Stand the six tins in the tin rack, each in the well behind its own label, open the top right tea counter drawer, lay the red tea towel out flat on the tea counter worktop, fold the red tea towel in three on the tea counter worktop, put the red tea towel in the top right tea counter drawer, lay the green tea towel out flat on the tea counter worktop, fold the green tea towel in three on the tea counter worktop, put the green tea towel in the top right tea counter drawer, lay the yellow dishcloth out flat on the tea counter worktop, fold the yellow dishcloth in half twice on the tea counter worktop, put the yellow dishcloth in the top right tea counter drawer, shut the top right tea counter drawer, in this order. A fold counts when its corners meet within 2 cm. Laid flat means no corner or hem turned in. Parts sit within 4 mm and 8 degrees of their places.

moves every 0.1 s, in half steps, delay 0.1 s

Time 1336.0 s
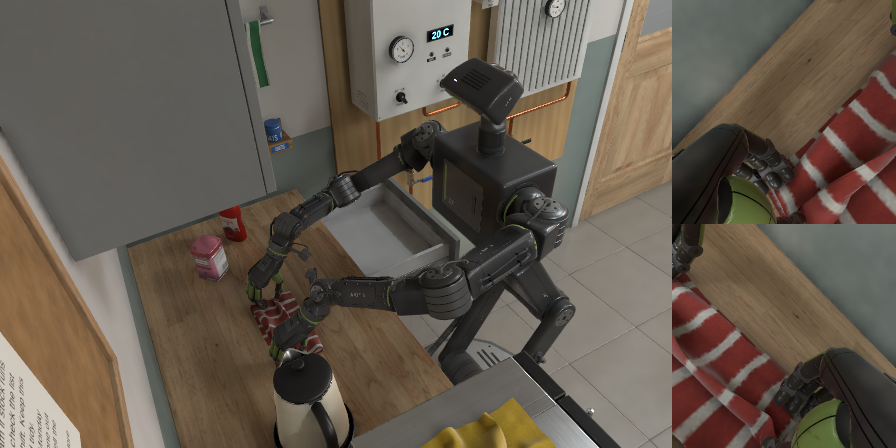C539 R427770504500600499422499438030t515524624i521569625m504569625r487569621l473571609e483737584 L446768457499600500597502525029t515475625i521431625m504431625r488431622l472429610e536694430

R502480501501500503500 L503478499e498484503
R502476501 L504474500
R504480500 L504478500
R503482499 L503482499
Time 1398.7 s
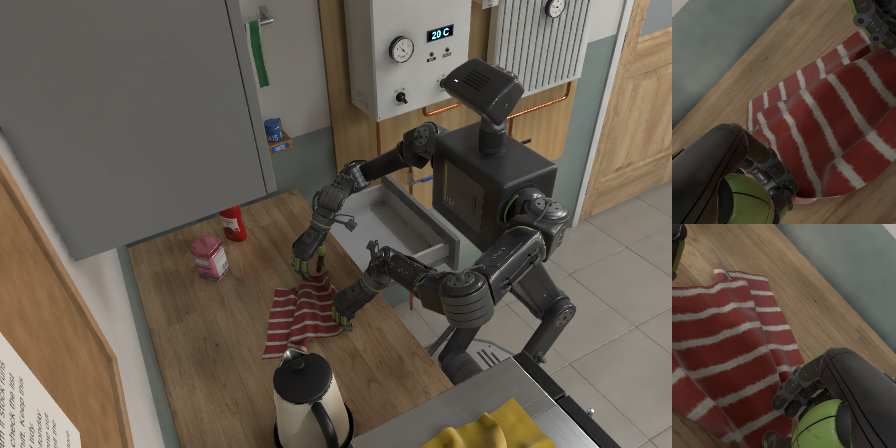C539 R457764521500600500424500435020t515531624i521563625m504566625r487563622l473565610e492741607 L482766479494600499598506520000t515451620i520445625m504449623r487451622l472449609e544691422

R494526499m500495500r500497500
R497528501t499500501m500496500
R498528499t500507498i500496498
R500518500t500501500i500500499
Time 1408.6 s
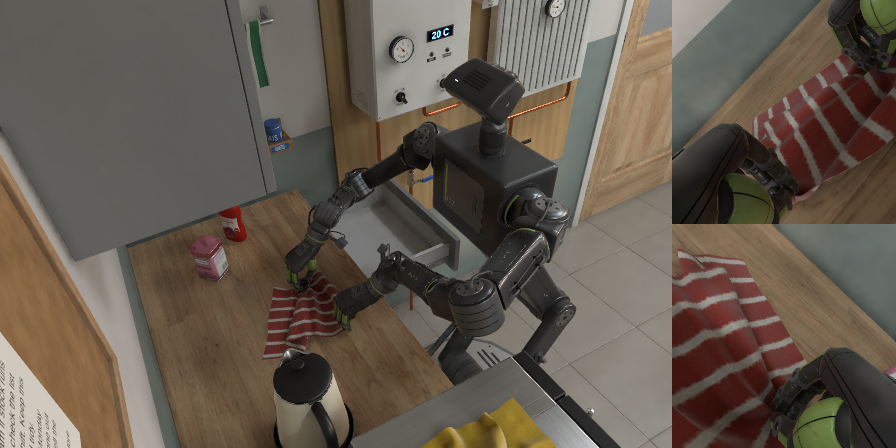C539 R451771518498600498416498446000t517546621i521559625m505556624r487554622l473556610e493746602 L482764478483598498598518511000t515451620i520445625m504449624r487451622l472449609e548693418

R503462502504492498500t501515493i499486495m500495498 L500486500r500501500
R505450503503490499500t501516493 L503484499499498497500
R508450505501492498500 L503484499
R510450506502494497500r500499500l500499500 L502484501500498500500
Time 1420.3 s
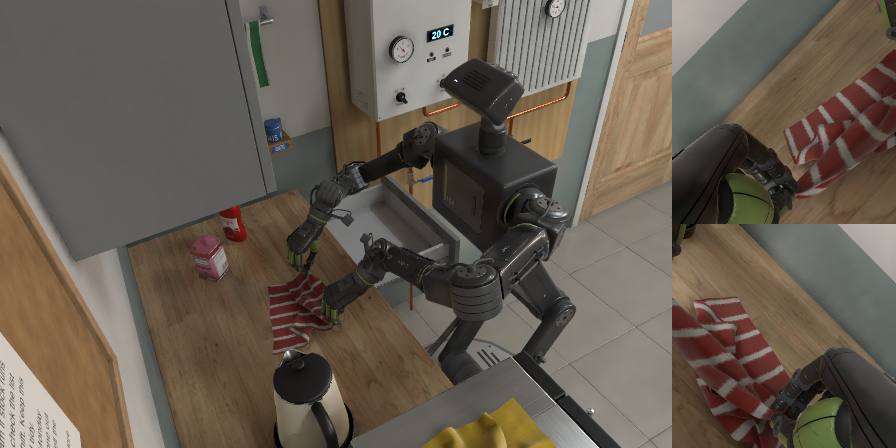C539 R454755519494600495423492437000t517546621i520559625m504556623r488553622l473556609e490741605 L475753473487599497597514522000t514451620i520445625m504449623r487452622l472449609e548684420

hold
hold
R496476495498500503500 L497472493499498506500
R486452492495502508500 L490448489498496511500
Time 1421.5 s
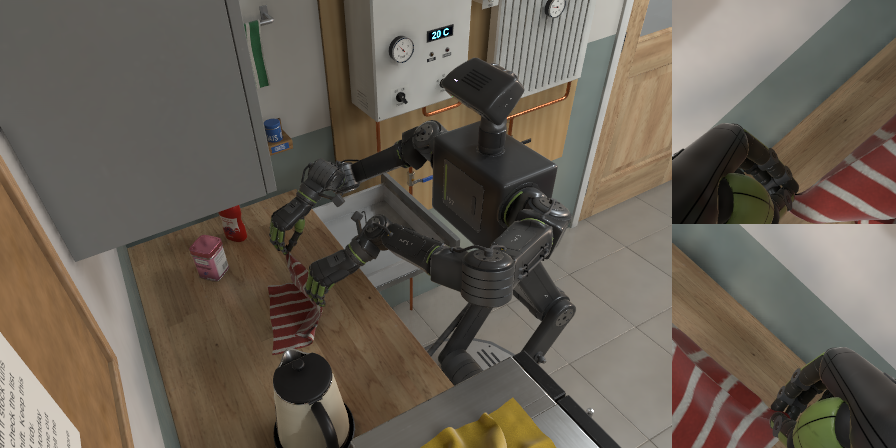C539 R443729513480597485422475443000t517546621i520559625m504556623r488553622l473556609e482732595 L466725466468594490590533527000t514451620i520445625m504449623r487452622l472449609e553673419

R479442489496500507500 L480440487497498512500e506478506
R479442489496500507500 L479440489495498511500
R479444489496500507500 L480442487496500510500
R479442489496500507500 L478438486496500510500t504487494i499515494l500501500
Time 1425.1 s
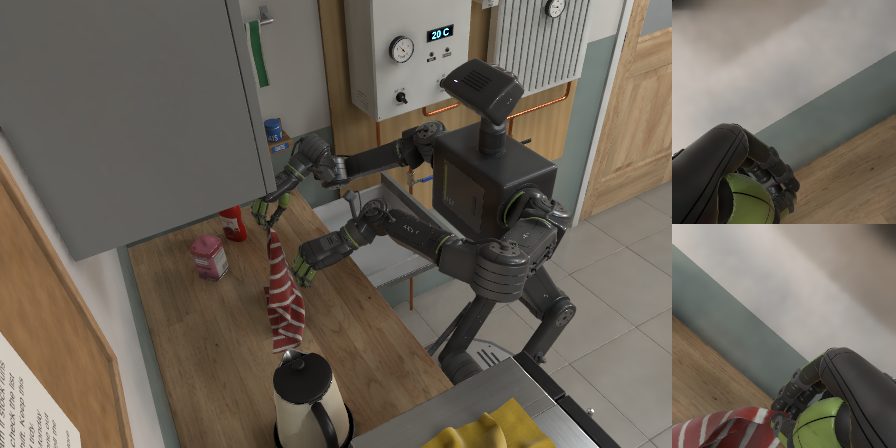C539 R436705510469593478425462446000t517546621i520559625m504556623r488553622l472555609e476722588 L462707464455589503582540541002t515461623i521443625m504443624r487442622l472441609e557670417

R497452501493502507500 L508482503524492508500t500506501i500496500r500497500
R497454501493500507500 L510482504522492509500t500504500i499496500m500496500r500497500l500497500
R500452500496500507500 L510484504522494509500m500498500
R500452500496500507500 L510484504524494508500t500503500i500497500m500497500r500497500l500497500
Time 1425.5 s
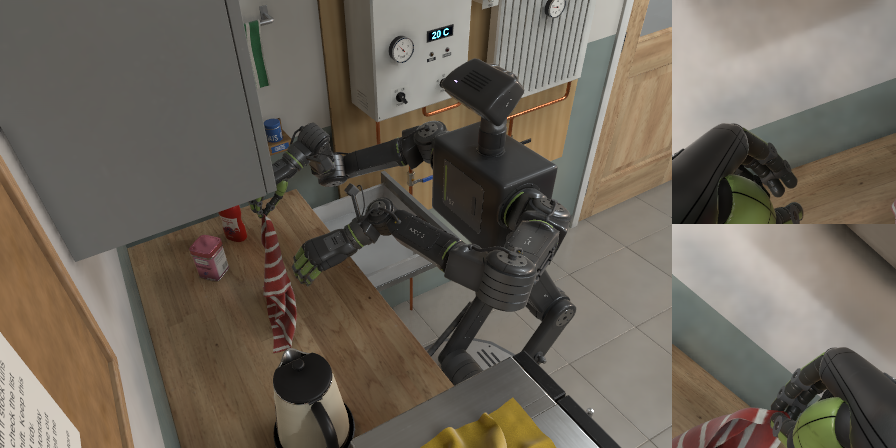C539 R435695510464590475427456448000t517546621i520559625m504556623r488553622l472555609e475717586 L463704465449585516577537552014t515468624i521438625m504438625r487438622l472436609e560673414

R500452500495500508500 L508484503524492508500
R498454499495500508500 L508484503524492508500t500503500i500497500m500497500r500497500l500497500e509506494
R497454501495502508500 L508484503524492508500i500498500
R499452502496502507500 L510482504522494509500t500503500i500497500m500497500r500497500l501497500
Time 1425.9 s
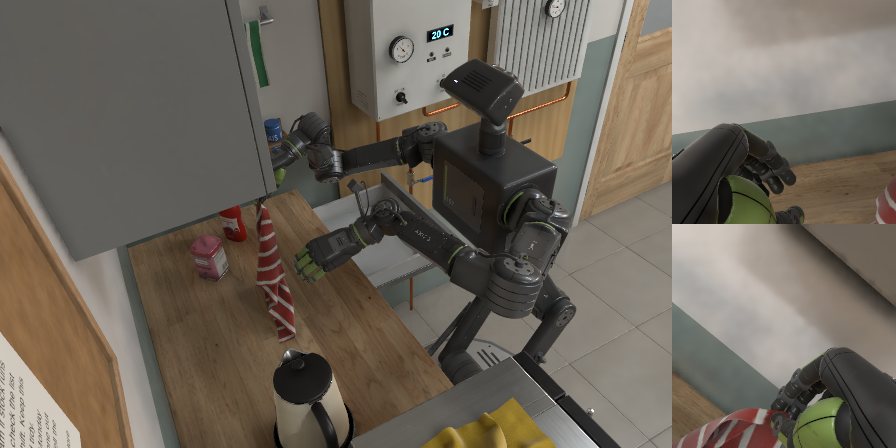C539 R433685509459587472429450450000t517546621i520559625m504556623r488553622l472555609e473713584 L464700466443578527572531562020t515471624i521435625m504435625r487435622l472433609e562675412

R500452500496500507500 L508482505522494509500
R500454500493500507500 L510484504524492508500t500503500i500498500m500497500r500497500l500497500
R498454499493500507500 L510486504524492508500
R497452501495500508500 L508484505524494508500t500503500i500497500m500497500r500497500l500497500
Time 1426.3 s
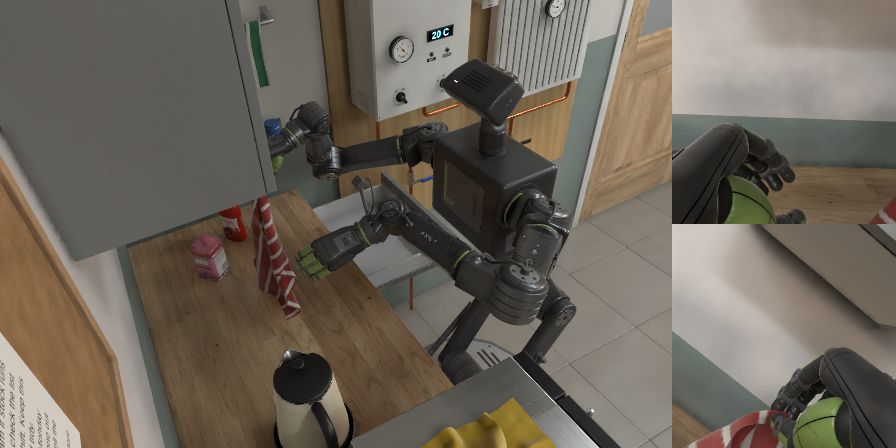C539 R433677509455584469431446452000t517546621i520559625m504556623r488553622l472555609e472710583 L465697467438570535567524570026t515473624i521433625m504433625r487432622l473430609e563677411

R499452502496500507500 L508484505524494508500i500498500
R499454502496502507500 L508484505522492509500t500503500i500497500m500497500r500497500l500497500e506506494
R500454500495502508500 L510484504522492509500
R500454500495500508500 L508484505524494508500t500503500i500497500m500498500r500497500l500498500
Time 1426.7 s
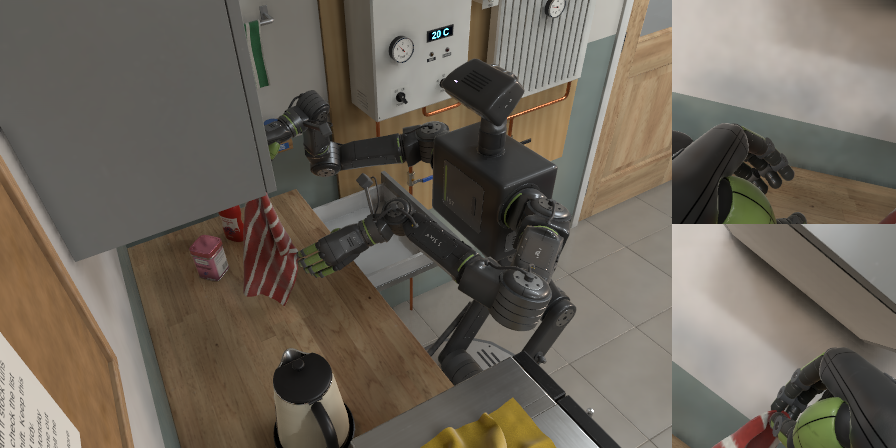C539 R431666509450580466434440454000t516546621i520559625m504556623r488553622l472555609e472703580 L466693468431557544562515577032t515477624i521430625m504429625r487429622l472426609e565680410

R500452500493500507500 L507486504524494508500
R497452501493500507500 L508484505522492507500t500503500i500497500m500497500r500498500l500497500
R497452501495500508500 L508484505522492507500m500498500
R499458502496500507500 L507486507521494508500
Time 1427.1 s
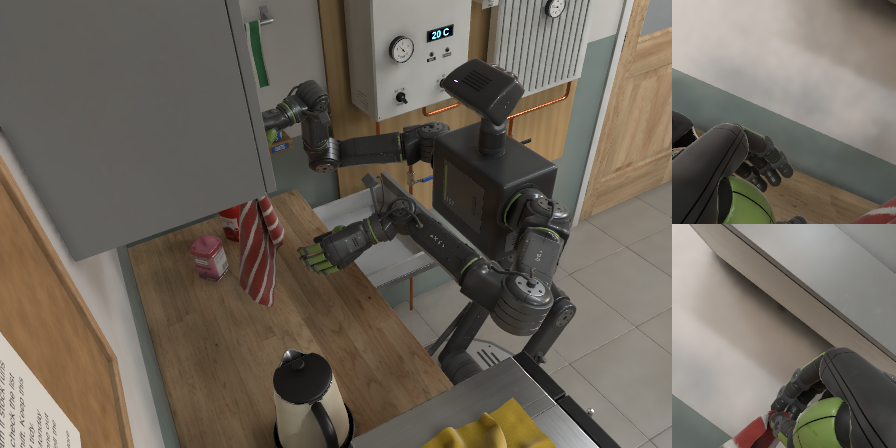C539 R430656508446575463438434457000t516546621i520559625m504556623r488553622l472555609e471698578 L467690469426546549557504582038t514480624i521426625m504426625r487426622l472424609e565682409

R502472501 L505492503513496506500
hold
hold
R502500501 L503498502
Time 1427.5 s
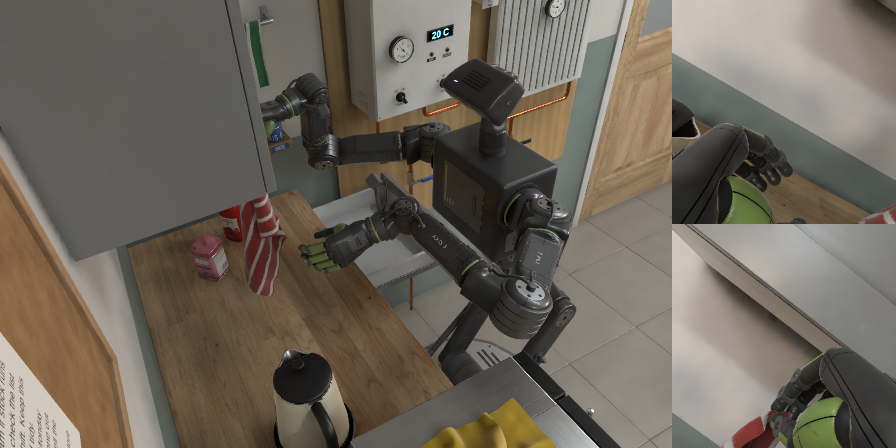C539 R430652508445574462439433458000t516546621i520559625m504556623r488553622l472555609e471696578 L468689470424541550555500583039t514480624i521426625m504426625r487426622l472423609e565684409

hold
hold
hold
R503498502
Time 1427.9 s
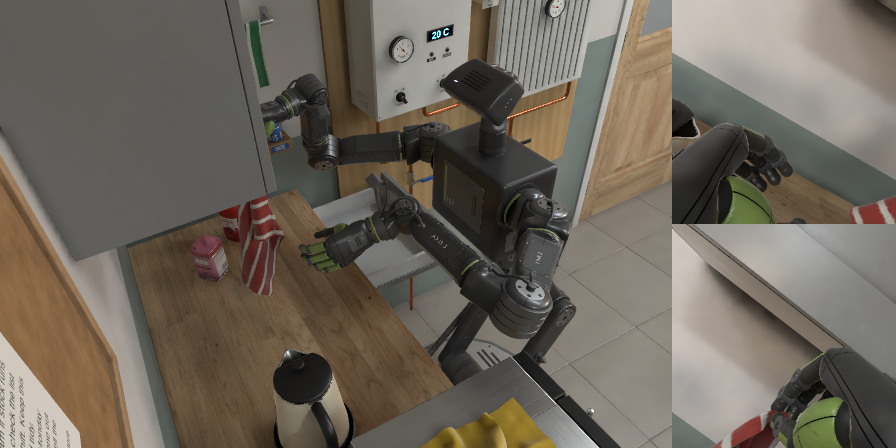C539 R430653508445574462439433458000t516546621i520559625m504556623r488553622l472555609e471697578 L468689470424541550555500583039t514480624i521426625m504426625r487426622l472423609e565683409

hold
L502496504
hold
L502498501
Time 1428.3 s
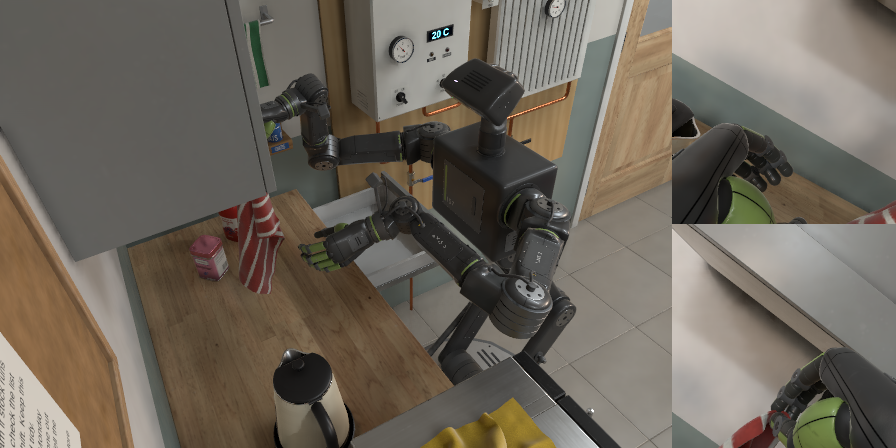C539 R430653509445574462439433458000t516546621i520559625m504556623r488553622l472555609e471697578 L468689470424541550555500583039t514480624i521426625m504426625r487426622l472423609e565683409

hold
hold
hold
hold
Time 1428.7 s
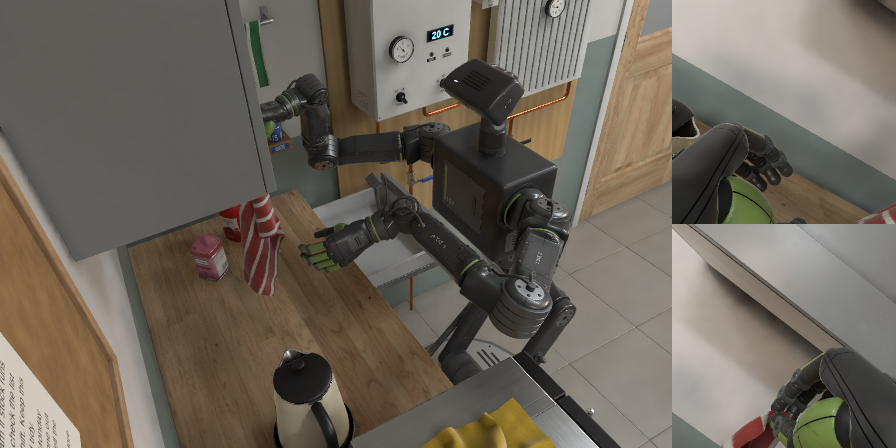C539 R430653509445574462439433458000t516546621i520559625m504556623r488553622l472555609e471697578 L468689470424541550555500583039t514480624i521426625m504426625r487426622l472423609e565683409

hold
hold
hold
hold
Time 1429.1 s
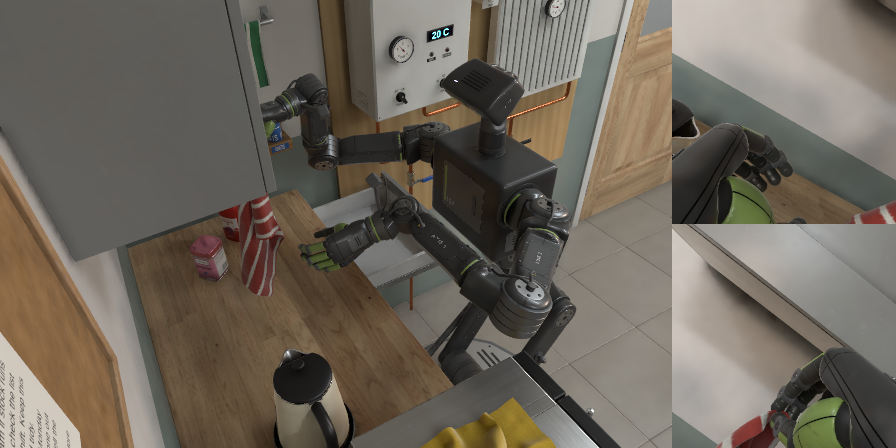C539 R430653509445574462439433458000t516546621i520559625m504556623r488553622l472555609e471697578 L468689470424541550555500583039t514480624i521426625m504426625r487426622l472423609e565683409

hold
hold
hold
hold
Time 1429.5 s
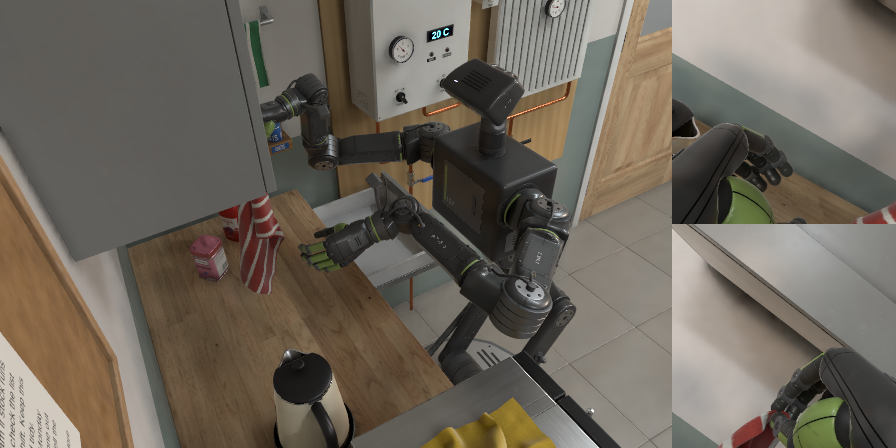C539 R430653509445574462439433458000t516546621i520559625m504556623r488553622l472555609e471697578 L468689470424541550555500583039t514480624i521426625m504426625r487426622l472423609e565683409

hold
hold
hold
hold
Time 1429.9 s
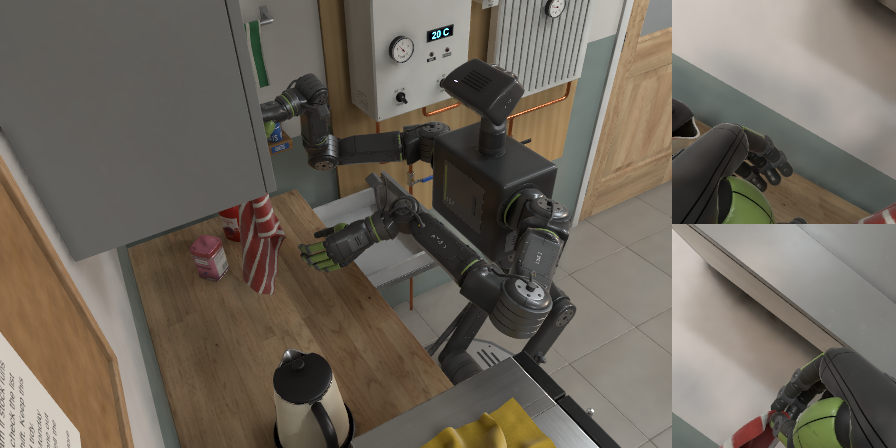C539 R430653509445574462439433458000t516546621i520559625m504556623r488553622l472555609e471697578 L468689470424541550555500583039t514480624i521426625m504426625r487426622l472423609e565683409

hold
hold
hold
hold
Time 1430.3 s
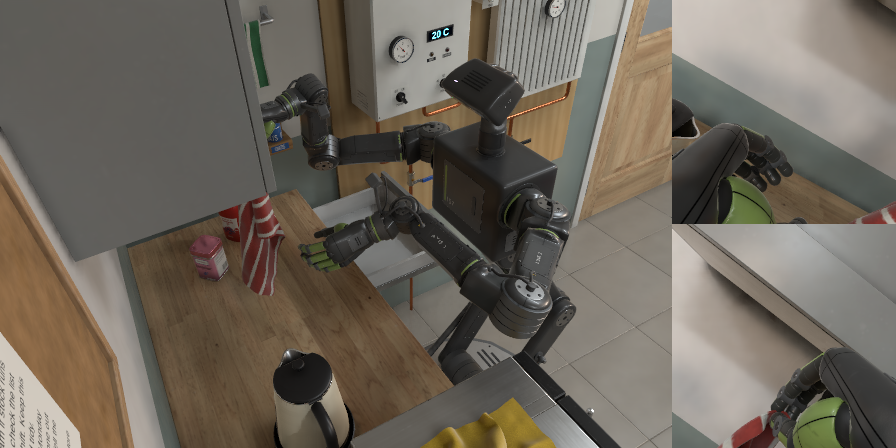C539 R430653509445574462439433458000t516546621i520559625m504556623r488553622l472555609e471697578 L468689470424541550555500583039t514480624i521426625m504426625r487426622l472423609e565683409

hold
hold
hold
hold
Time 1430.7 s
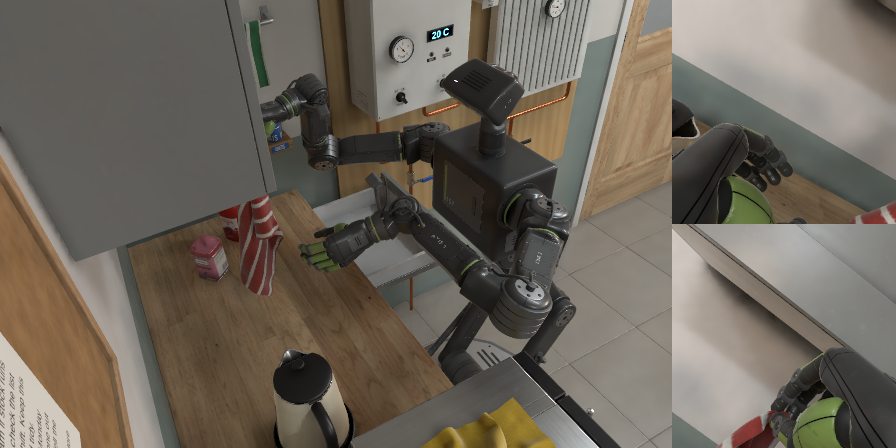C539 R430653509445574462439433458000t516546621i520559625m504556623r488553622l472555609e471697578 L468689470424541550555500583039t514480624i521426625m504426625r487426622l472423609e565683409

hold
hold
hold
hold
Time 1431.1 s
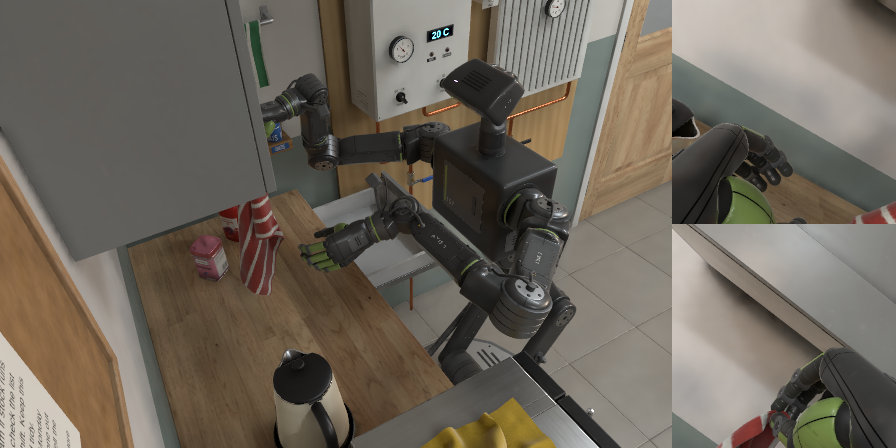C539 R430653509445574462439433458000t516546621i520559625m504556623r488553622l472555609e471697578 L468689470424541550555500583039t514480624i521426625m504426625r487426622l472423609e565683409

hold
hold
hold
hold
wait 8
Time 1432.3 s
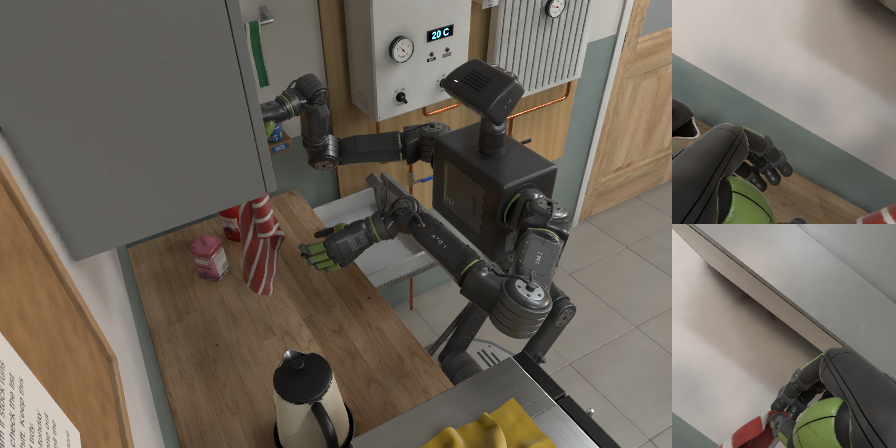C539 R430653509445574462439433458000t516546621i520559625m504556623r488553622l472555609e471697578 L468689470424541550555500583039t514480624i521426625m504426625r487426622l472423609e565683409

hold
hold
hold
hold
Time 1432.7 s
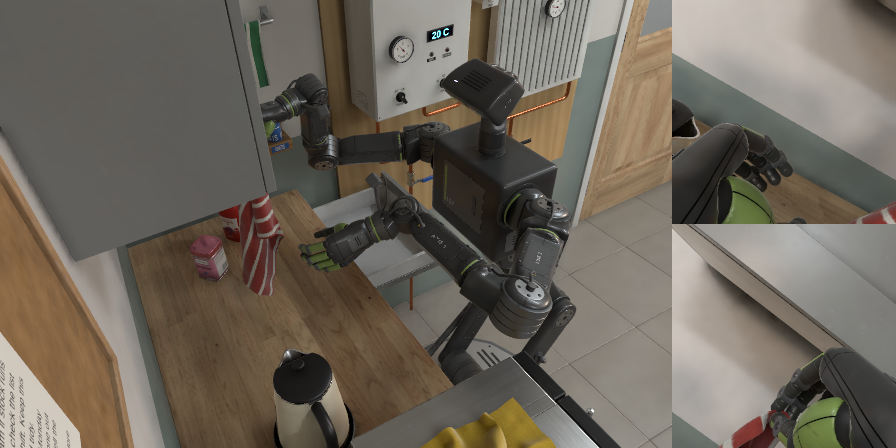C539 R430653509445574462439433458000t516546621i520559625m504556623r488553622l472555609e471697578 L468689470424541550555500583039t514480624i521426625m504426625r487426622l472423609e565683409

hold
hold
R501496506501508498500 L496498514502496501500
R497496508500514496500 L486498527502492501500
R496498510500516496500 L482498533500490500500e454484528
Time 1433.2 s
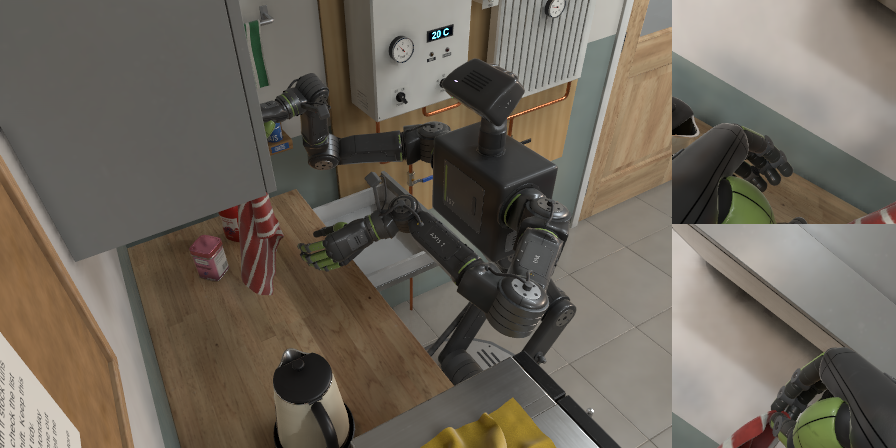C539 R430652509444575465436434461000t516546621i520559625m504556623r488553622l472555609e471695577 L466689472422540549553500585039t514480624i521426625m504426625r487426622l472423609e561683411

R495498508502516497500 L483498532500490500500
R497496508502516497500 L483496532499490502500
R497496508502516497500 L484496530499490502500
R497498508502514497500 L484498530500492500500
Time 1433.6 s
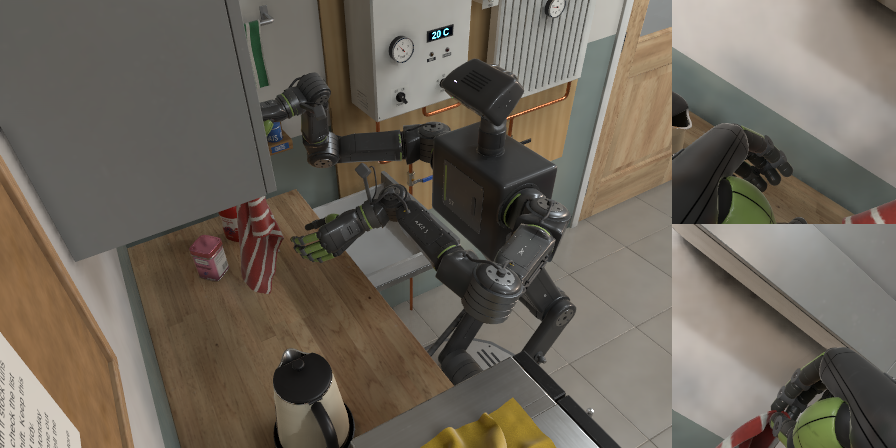C539 R428652511443577473430437468000t516546621i520559625m504556623r488553622l472555609e471693575 L462689479419540542546500589039t514480624i521426625m504426625r487426622l472423609e552680417

R499498506500514496500 L484498530500492500500e458504533
R499498506500516496500 L484498530500490500500e454518535
R496498507502516497500 L485498531500490500500e453528537
R496498507503516495500 L485500531500490500500e456530536
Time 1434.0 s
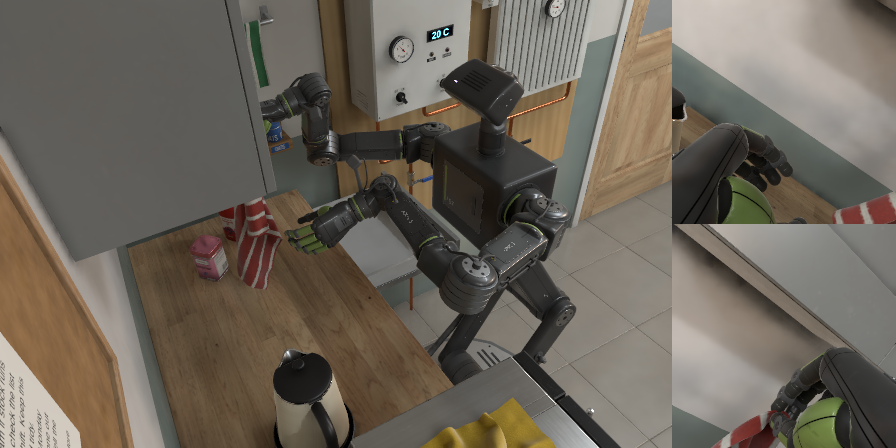C539 R427653513442579480425439476000t517546621i520559625m504556623r488553622l472555609e472690574 L458689485417541537540500591039t514480624i521426625m504426625r487426622l472423609e542683425

R497496508503516495500 L484498530500490500500
R499496506502516497500 L484498530499490502500
R499496506500516496500 L484498530499490502500
R499496506500514496500 L484498530502492501500
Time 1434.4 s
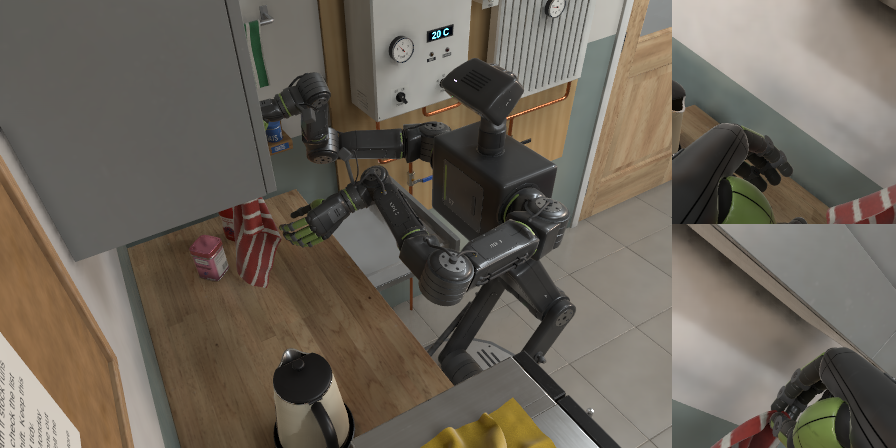C539 R425653515444582488420442484000t517546621i520559625m505556623r488553622l472555609e472687571 L453689491414541531534500594039t514480624i521426625m504426625r487426622l472423609e534685434

R497498505502514497500 L485498528502492501500
R497498505502516497500 L485498528500490500500
R497496505502516497500 L486498527500490500500e478488543
L492498516e488490528
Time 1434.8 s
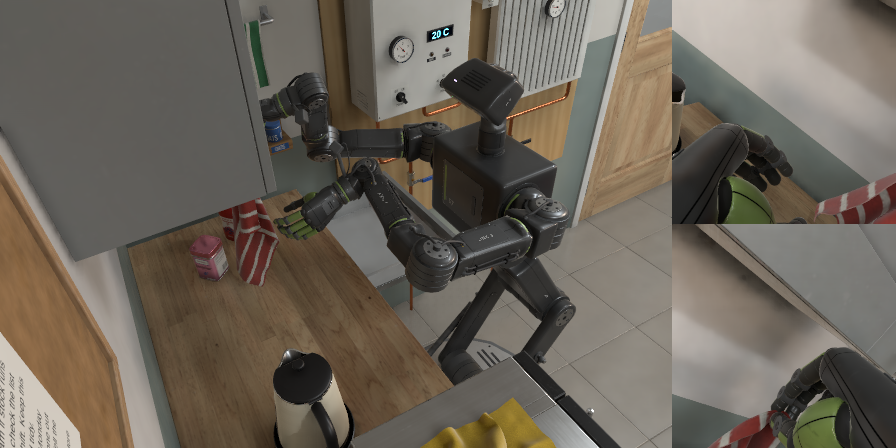C539 R424653517445583495417445493000t516546621i520559625m505556623r488553622l472555609e473684569 L449689497412541525527500596039t514480624i521426625m504426625r487426622l472423609e529683443

Le496502507
R506496499500500500500
hold
hold
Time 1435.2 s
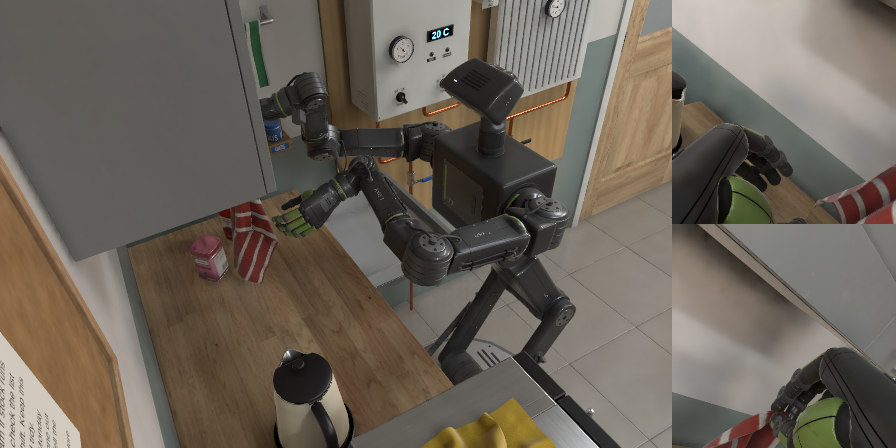C539 R424653517445584496417445494000t517546621i520559625m505556623r488553622l472555609e473684569 L449689498412541524527500596039t514480624i521426625m504426625r487426622l472423609e529683444

hold
R503498499
R504498498 L504496498
hold
